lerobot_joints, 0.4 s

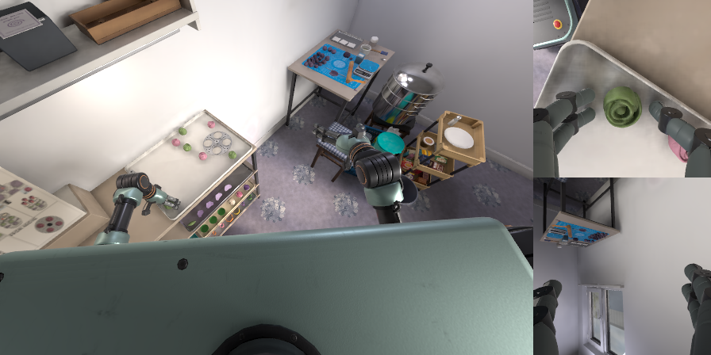R joints -18 19 140 3 -56 -73, 500 -269 1199, 91 0 -42, 0 100 0, 126, tips 0 -75 146, 12 74 147, -12 74 147. L joints -3 29 83 29 -80 -109, 390 428 872, 0 0 -100, 26 97 0, 57, tips 0 38 146, 12 -36 146, -12 -37 147. Torso joints 918. Base. Camera 114 -4 1658, 43 -3 -90, -7 -100 0
{"right_j1.pos": -17.7, "right_j2.pos": 18.8, "right_j3.pos": 139.6, "right_j4.pos": 2.9, "right_j5.pos": -56.4, "right_j6.pos": -73.0, "right_grip.pos": 100, "right_thumb_x.pos": 0.0, "right_thumb_y.pos": -74.9, "right_thumb_z.pos": 145.6, "right_index_x.pos": 11.5, "right_index_y.pos": 73.7, "right_index_z.pos": 146.7, "right_middle_x.pos": -11.5, "right_middle_y.pos": 73.7, "right_middle_z.pos": 146.7, "left_j1.pos": -3.3, "left_j2.pos": 29.1, "left_j3.pos": 82.7, "left_j4.pos": 29.5, "left_j5.pos": -80.3, "left_j6.pos": -108.7, "left_grip.pos": 45, "left_thumb_x.pos": 0.0, "left_thumb_y.pos": 37.8, "left_thumb_z.pos": 145.6, "left_index_x.pos": 11.5, "left_index_y.pos": -36.4, "left_index_z.pos": 146.5, "left_middle_x.pos": -11.5, "left_middle_y.pos": -36.8, "left_middle_z.pos": 146.5, "t1.pos": 917.8, "forward.pos": 0.0, "left.pos": 0.0, "turn_left.pos": 0.0}

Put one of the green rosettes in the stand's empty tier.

{"right_j1.pos": -17.7, "right_j2.pos": 18.8, "right_j3.pos": 139.5, "right_j4.pos": 2.9, "right_j5.pos": -56.4, "right_j6.pos": -73.0, "right_grip.pos": 100, "right_thumb_x.pos": 0.0, "right_thumb_y.pos": -74.9, "right_thumb_z.pos": 145.6, "right_index_x.pos": 11.5, "right_index_y.pos": 73.6, "right_index_z.pos": 146.8, "right_middle_x.pos": -11.5, "right_middle_y.pos": 73.6, "right_middle_z.pos": 146.8, "left_j1.pos": -3.3, "left_j2.pos": 29.1, "left_j3.pos": 82.8, "left_j4.pos": 29.4, "left_j5.pos": -80.4, "left_j6.pos": -109.2, "left_grip.pos": 25, "left_thumb_x.pos": 0.0, "left_thumb_y.pos": 24.3, "left_thumb_z.pos": 145.7, "left_index_x.pos": 11.5, "left_index_y.pos": -23.2, "left_index_z.pos": 146.5, "left_middle_x.pos": -11.5, "left_middle_y.pos": -23.6, "left_middle_z.pos": 146.6, "t1.pos": 917.8, "forward.pos": 0.0, "left.pos": 0.0, "turn_left.pos": 0.0}
